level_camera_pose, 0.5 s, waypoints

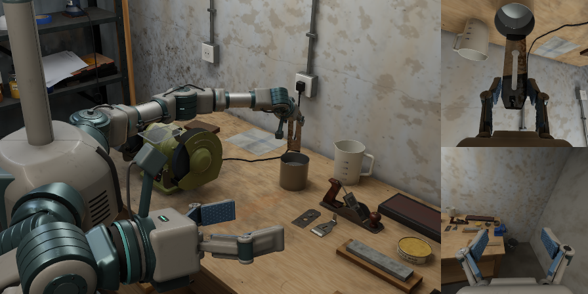R 41 335 470, 89 7 44, 45 -26 -86, 96. L 264 742 1665, 36 64 68, -89 1 46, 50. Base. Camera 1028, 0 45 89, 100 0 0
R510584368589507544545474414096 L566685666536564568411501546050 B500500500

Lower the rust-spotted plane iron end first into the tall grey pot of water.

R510584367589507544545474414096 L566685666535564568411501545040 B500500499
